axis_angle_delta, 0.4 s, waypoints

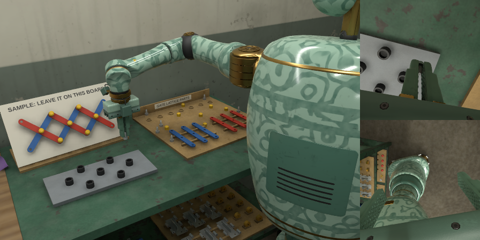R 344 -201 332, 0 0 -100, 0 -100 0, 110. L -62 623 96, 0 0 -100, 93 -38 0, 7. Base. Camera -804 -140 628, 74 53 -42, 57 -82 -3

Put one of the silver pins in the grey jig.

right position: 0.0 0.0 0.0; rotation: -0.69 -0.72 -0.07 0.1
left position: -11.0 -0.9 -0.3; rotation: 0.27 0.92 0.28 0.3; gripper: 0.6
